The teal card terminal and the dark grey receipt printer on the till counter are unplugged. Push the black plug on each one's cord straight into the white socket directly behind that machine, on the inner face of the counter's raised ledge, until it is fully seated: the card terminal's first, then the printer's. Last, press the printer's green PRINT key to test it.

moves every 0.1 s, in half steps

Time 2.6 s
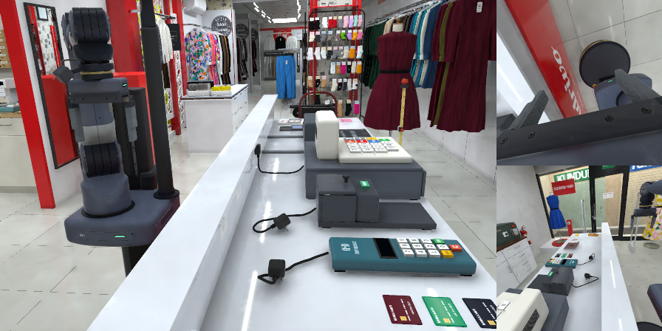C517 R422546453500600500401500513110e386484531

R499500502
R499494502
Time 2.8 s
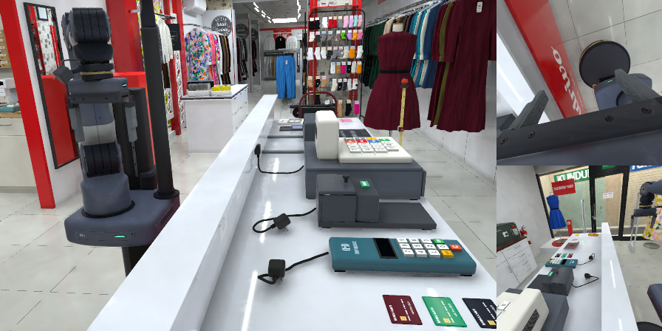C517 R422546453500600500401500513110e386484531

R497480500e500482500
R497462500e500464500
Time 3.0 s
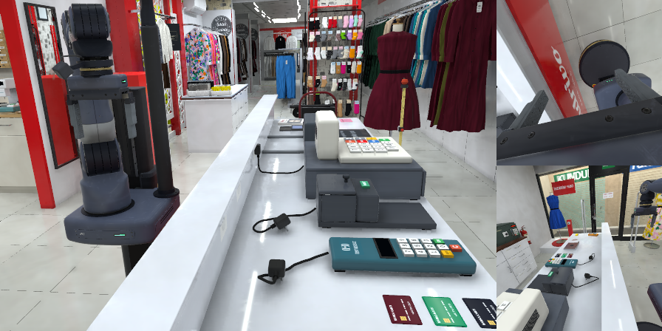C517 R421543453500600500401500513110e386483531

R499450502e500456500
R499450502e500458500
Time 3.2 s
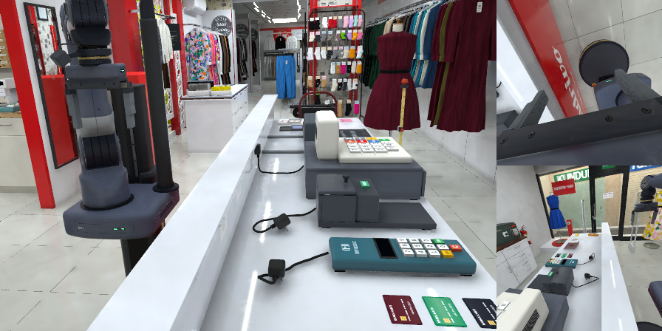C517 R421537453500600500401500513110e386478531

R498454499e500458500
R497460500e500458500
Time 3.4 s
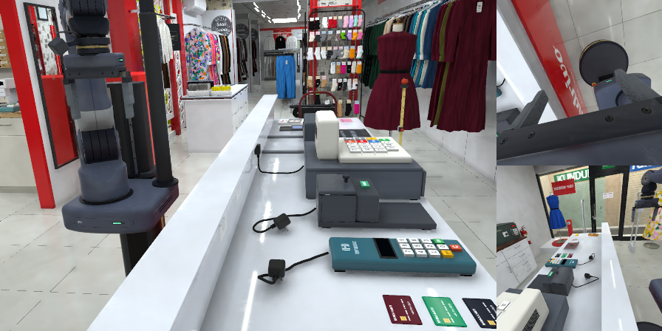C517 R421532453500600500401500513110e386473531

R499472502e500460500
Re500476500
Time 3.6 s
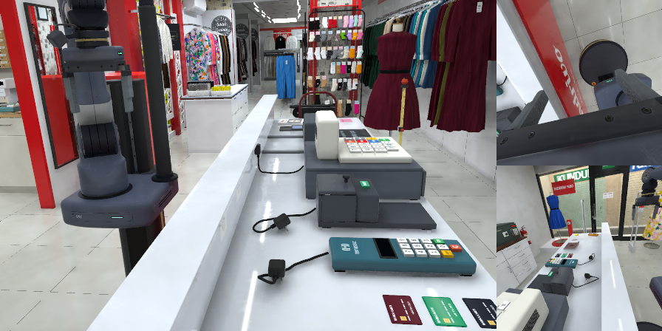C517 R422530453500600500401500513110e386469531

hold
hold
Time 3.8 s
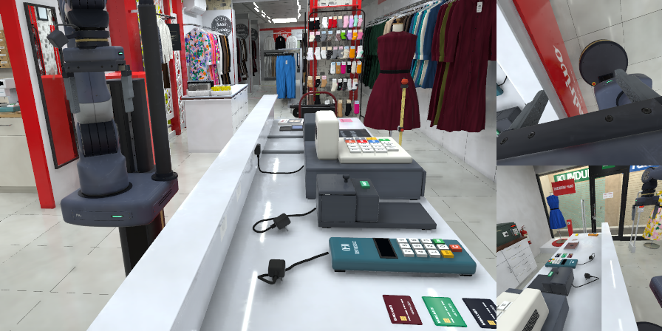C517 R422530453500600500401500513110e386468531

hold
hold
R525500497496482502460
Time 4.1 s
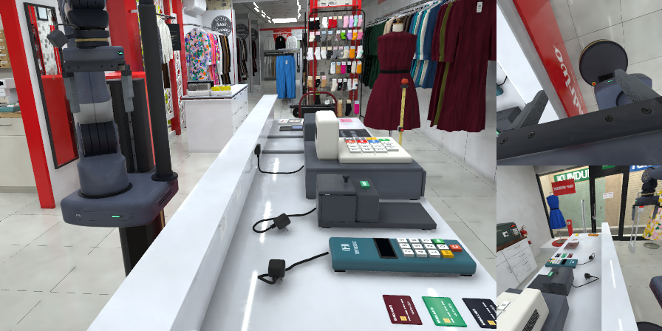C517 R422530453500600500401500513110e386468531

R553504494490462503460
R580510489488446506460
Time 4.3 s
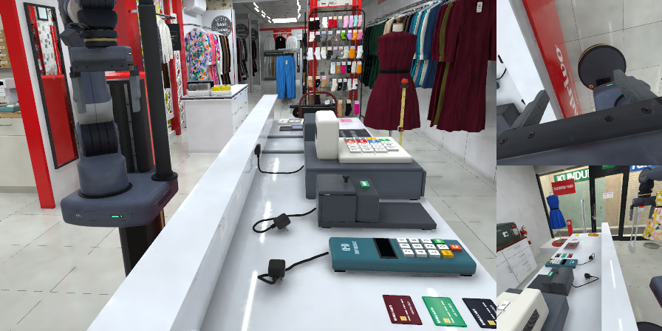C517 R427530453499600496400499500101e388468530

R597510487487436507460
R607512488484430510466
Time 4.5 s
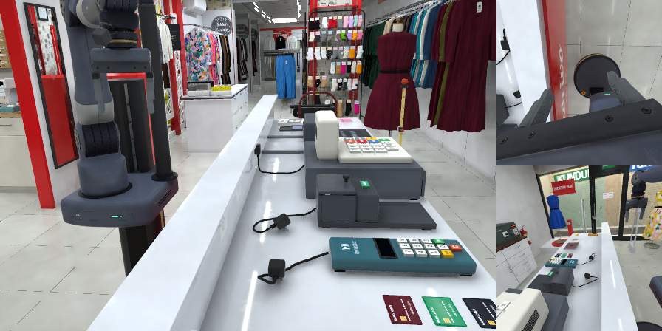C517 R438532451497600491403495476083e391469526

R604514488484430513500
R600526487486426514500
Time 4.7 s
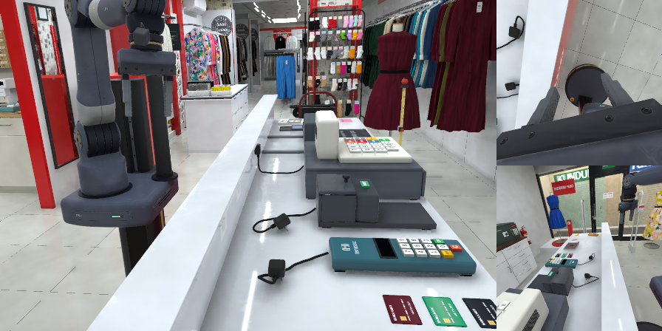C517 R450533450495599484413488452065e396470523

R591540488486424517500
R583554489485424522500
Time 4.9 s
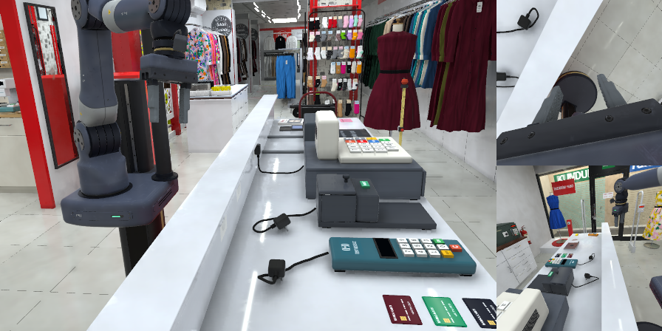C517 R460538448494597478431480430058e402472519

R580560489486426524500
R579564491487426526500
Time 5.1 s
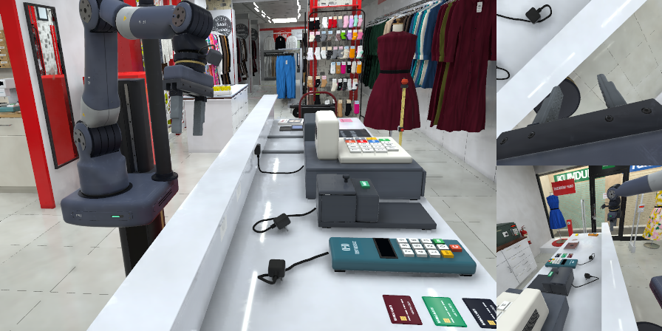C517 R469544447491595471456470415058e409474517

R579564491488426528500
R576562491488428531500
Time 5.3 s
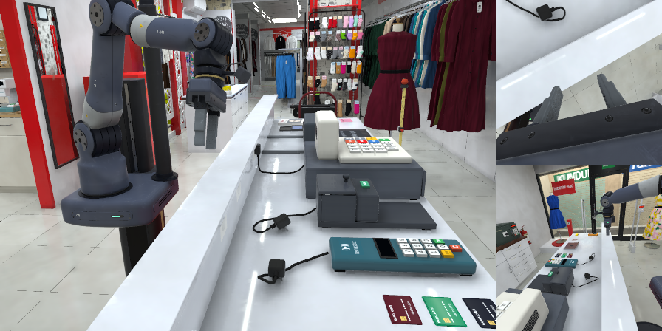C517 R478552446490593464484463408058e416477515

R577562490488428534500
R577562490489430537500
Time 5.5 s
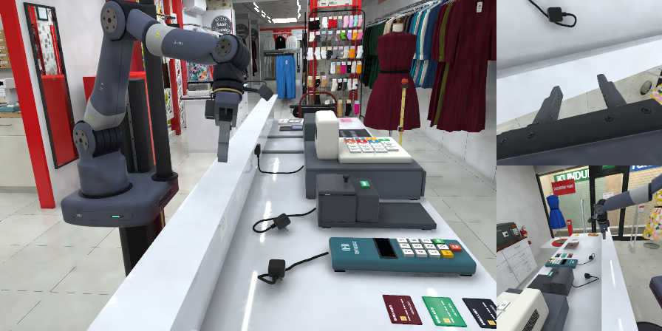C517 R487559445489590458515459410058e424481513

R577564490489430540500
R570570492491434541500
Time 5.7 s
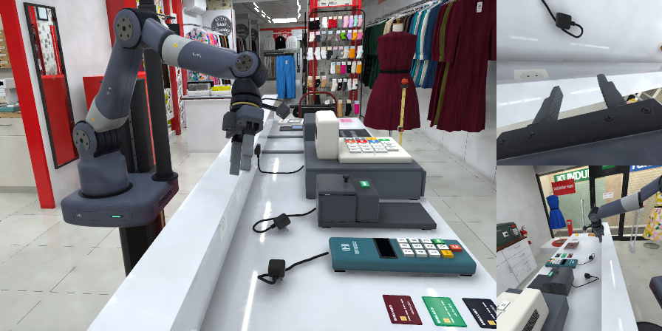C517 R495566443487586451544461419058e432487511

R562576493491436544500
R551586494492440545500
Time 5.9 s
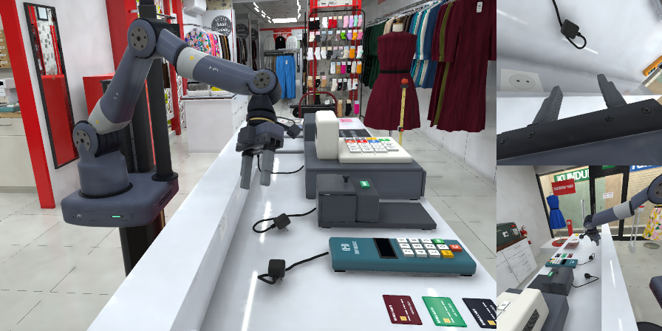C517 R502574443486582445568468434058e440493510

R539594495494444543500
R534598496494446543500
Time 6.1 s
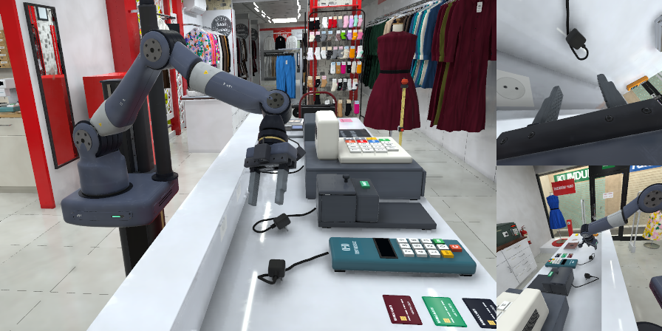C517 R507585442484579440585480451058e447500509

R532596495494450543500
R528582497495458539500
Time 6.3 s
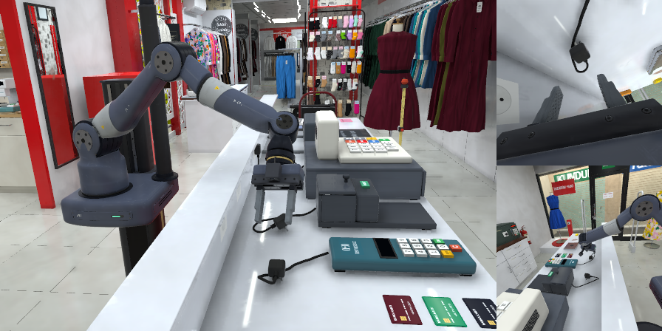C517 R511596442483575436595495469058e453508508

R520560498496468530500
R510532500498482516500
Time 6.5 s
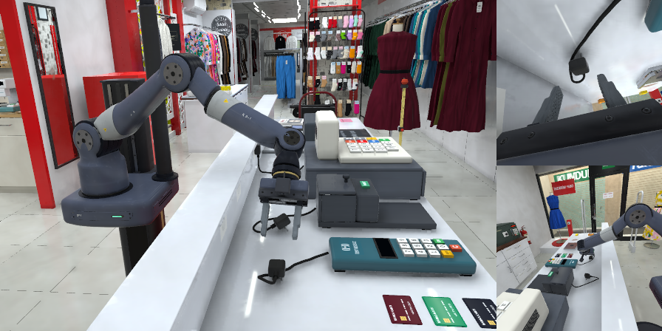C517 R514603441482572432598506481058e457514508

hold
hold
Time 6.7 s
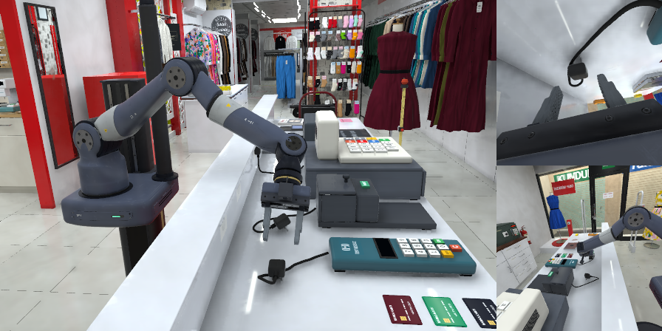C517 R514604441482571431598508483058e458516508

hold
R497498500500500500500
hold
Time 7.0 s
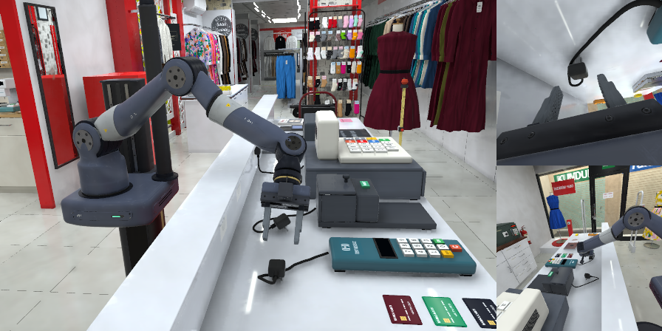C517 R514604441482571431598508484058e458515508

R495504496496500499489
R494516488488498496500
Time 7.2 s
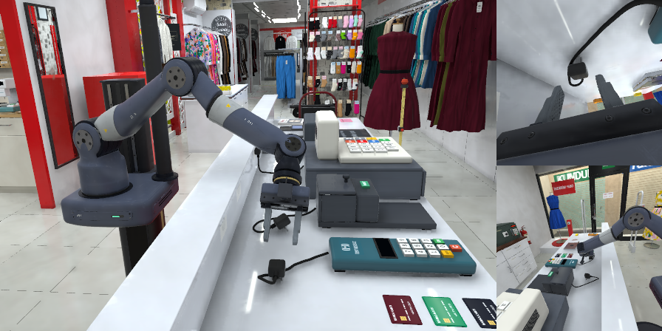C517 R514604441483570431598508483053e458516508

R489528478482496494500
R485534470479496491500
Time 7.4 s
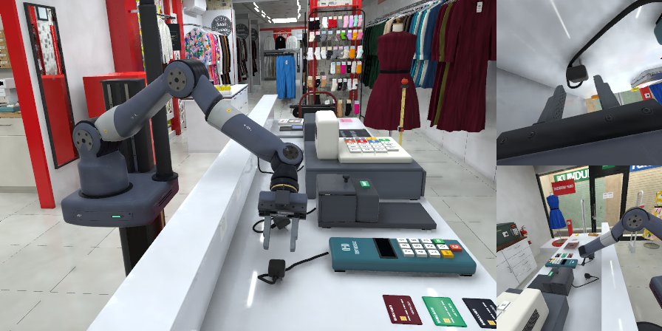C517 R512608438486564425599504485047e459517508

R486534469483496492500
R491530470491498495500
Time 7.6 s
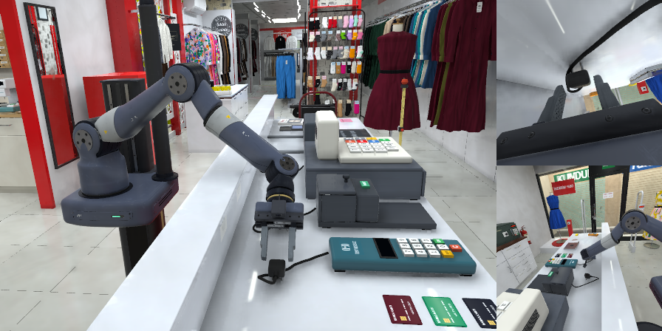C517 R511612434488561421599500486047e459519506

R494520472
R494518475
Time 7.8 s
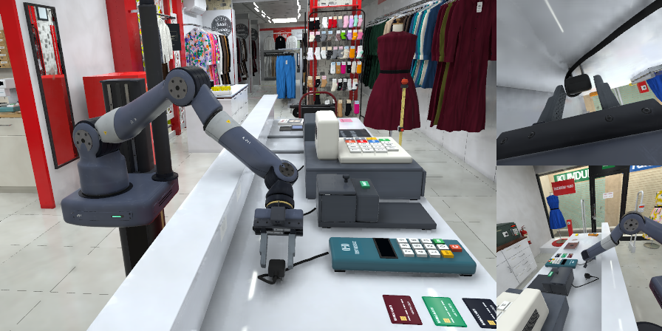C517 R511615431488560421599500486047e460522504

R496510482
R498504493
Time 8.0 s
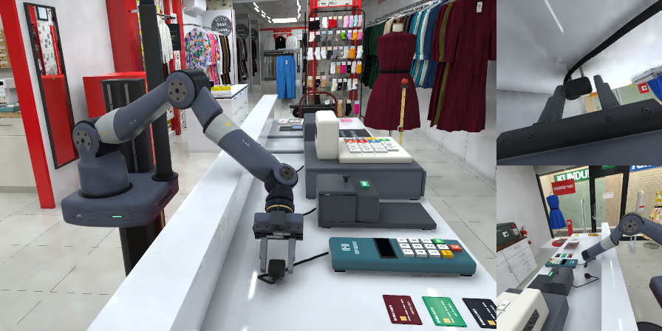C517 R511616430489560421599500486047e460523503

hold
hold
R497498500
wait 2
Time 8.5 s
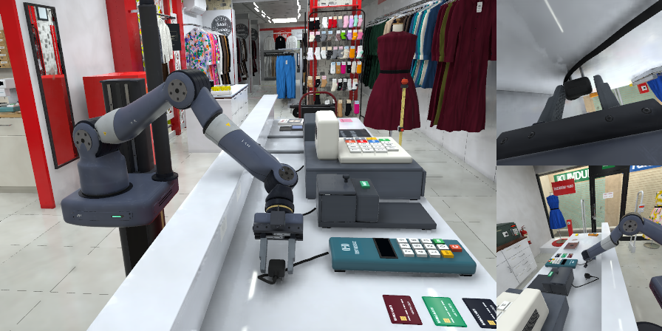C517 R511616430489560421599500486047e460523503

R496496502
hold
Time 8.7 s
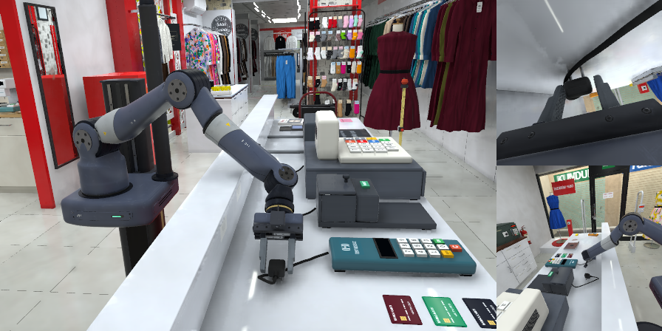C517 R510616430489560421599500486047e460523503

R497498500
hold
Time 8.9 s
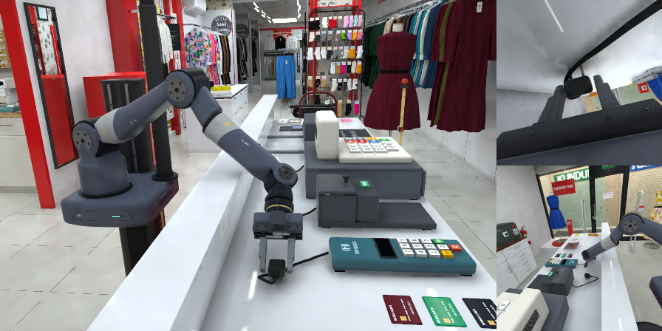C517 R510616430489560421599500486047e460523503

hold
R497498500500500500460
R497498500500500500460
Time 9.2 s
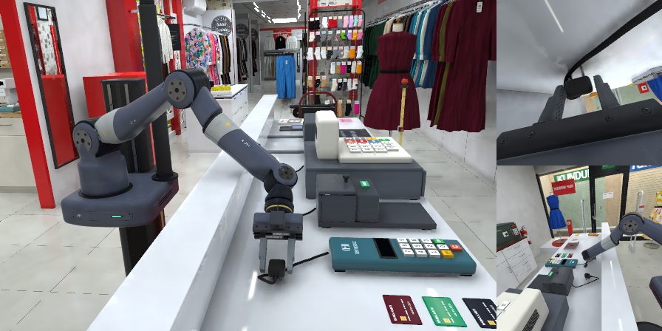C517 R510616430489560421599500486043e460523503

R499498502500500500460
R499498502500500500464
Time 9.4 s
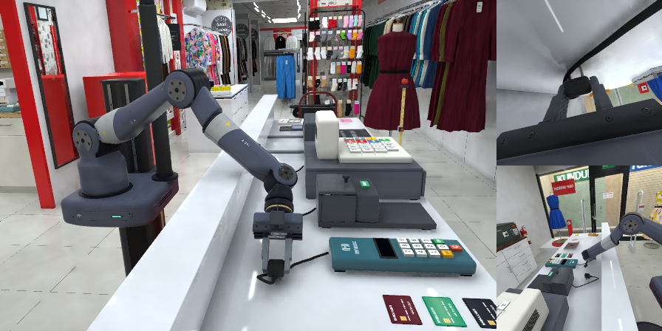C517 R510616430489560421599500486035e460523503

hold
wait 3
R497478500
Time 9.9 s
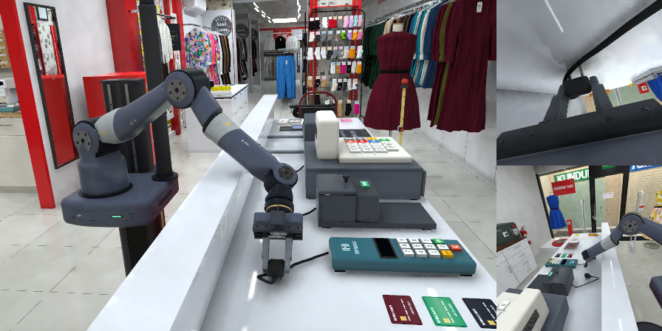C517 R510616430489560421599500486035e460523503

R499458502501502498500
R501454506508512483500
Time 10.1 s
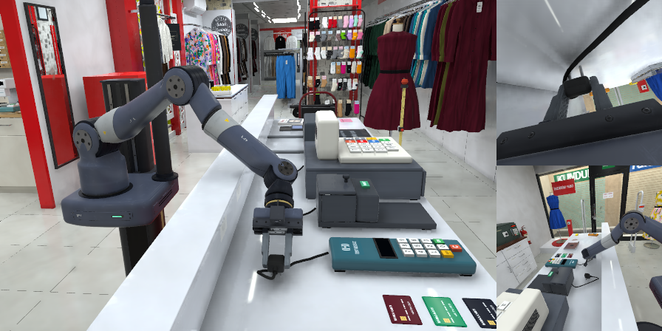C517 R510611430488561421599500485035e459520503

R504462508515526468500
R508478509521538461500
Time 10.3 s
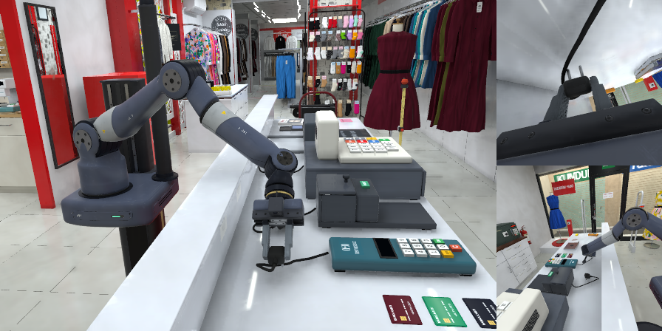C517 R511607430489566425597489476035e457516503

R511494512524544457500
R510500513524548457500
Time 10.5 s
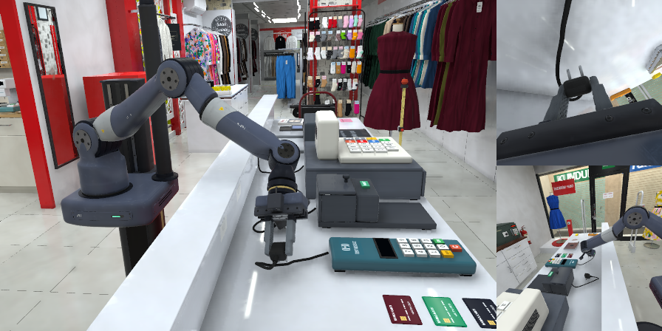C517 R512607431488574434588477459035e456516502

R510500513524550460500
R512500514524552463500
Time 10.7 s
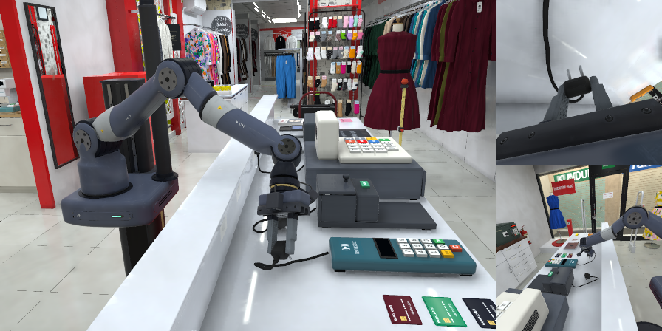C517 R514607433488581443575469441035e455516501

R512500514525554466500
R510500516525556469500
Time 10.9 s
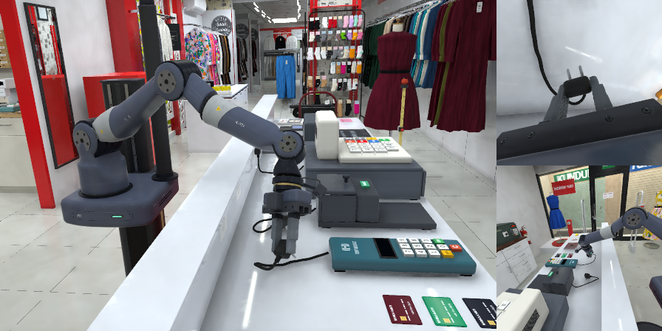C517 R515607434488587452556467425035e455518499

R507500513522560472500
R504498514514568473500
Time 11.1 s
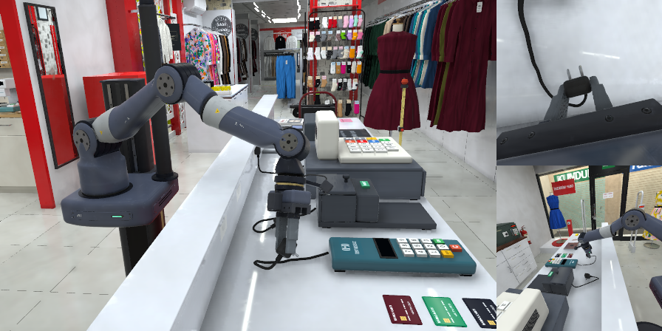C517 R516607435488592463535469412035e455520497

R499496514508576473500
R494496513501580476500
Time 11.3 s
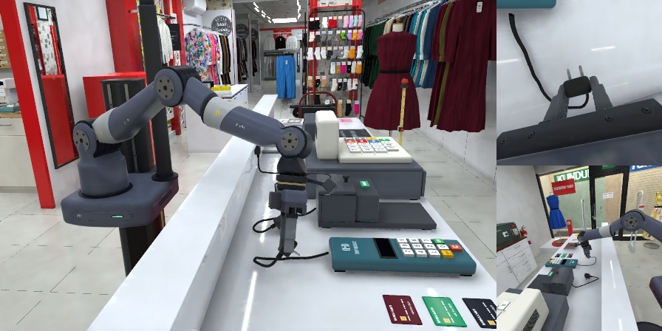C517 R516607437488594469505469405035e455521496

R492494514499582479500
R493494515498582480500
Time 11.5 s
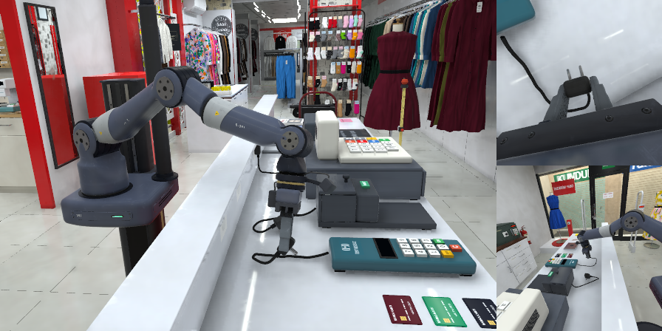C517 R516607438487595472481470407035e455521495

R492494514496584479500
R492496514495586481500
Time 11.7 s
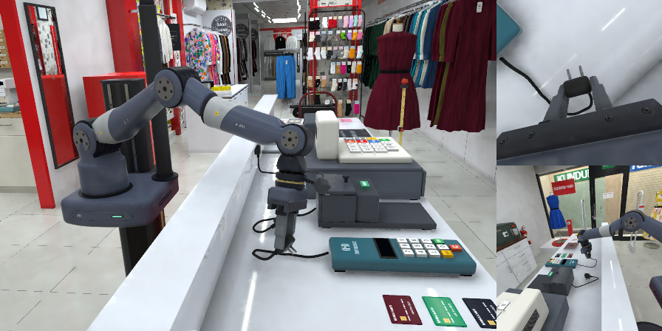C517 R515606440485596476445472422035e455521495

R492494514495584483500
R493496515497584485500
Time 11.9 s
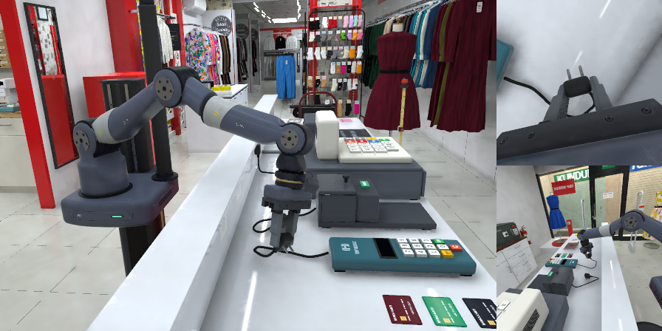C517 R514606441484596479421474444035e455521495

R494494513496584486500
R493494512494586488500
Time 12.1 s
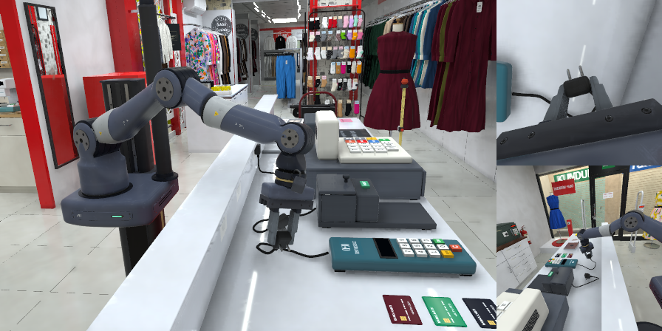C517 R514606442483597483407478472035e455522495

R492494514493586489500
R492494514492586491500
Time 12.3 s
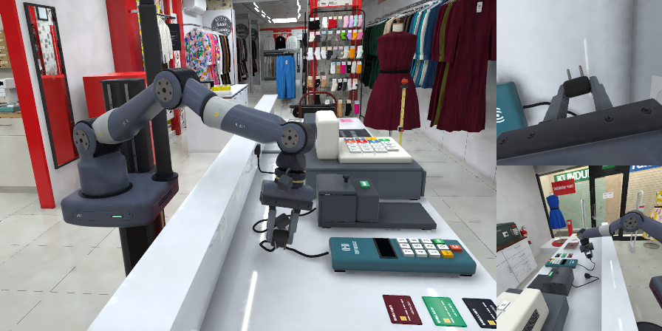C517 R513605444481597486402481503035e455522494

R492494514491586493500
R486496514491582498500
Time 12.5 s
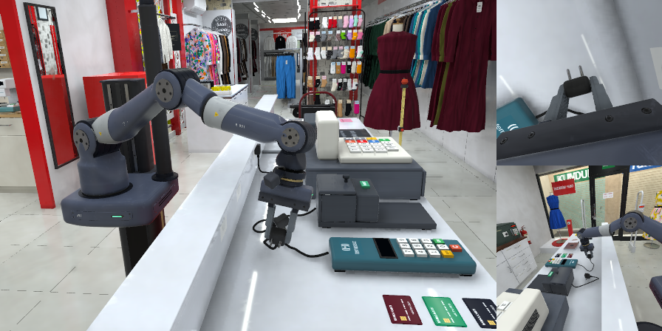C517 R512605445480597489408484535035e455522494

R480496515489580504500
R473494514490580510500
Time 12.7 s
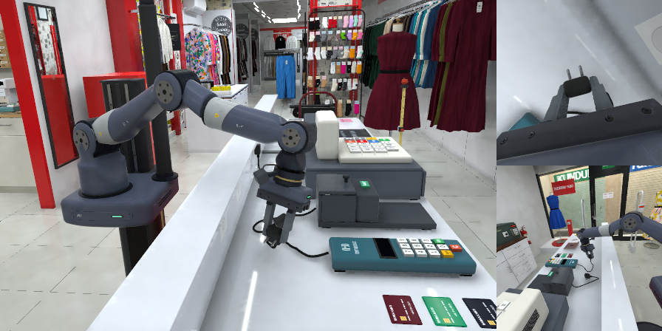C517 R510605447475597493423485562035e455523494

R470494515487576513500
R469494514485576516500
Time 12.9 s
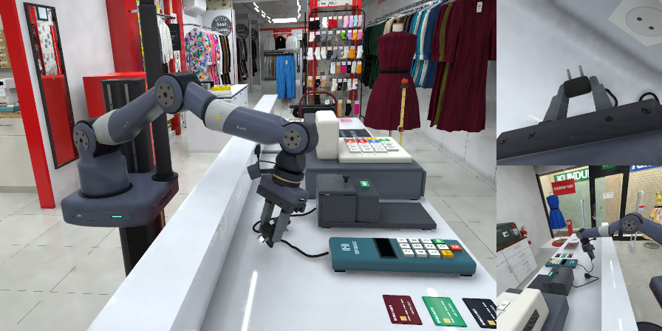C517 R507604448469595497444484582035e456525493

R470492515482574519500
R468494515479574519500
